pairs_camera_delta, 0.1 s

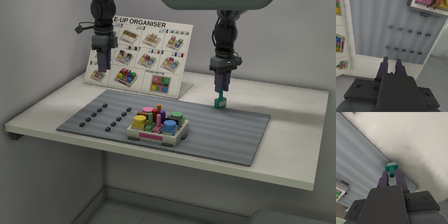R 199 -88 1913, -3 92 39, 79 -22 57, 24. L -225 -158 1828, -3 92 40, -32 37 -87, 24. Base. Camera 767, 3 -92 -40

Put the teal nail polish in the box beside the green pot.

R: position x=+0 y=+5 z=+2 | base forward=+0 left=+0 turn_left=+0.0
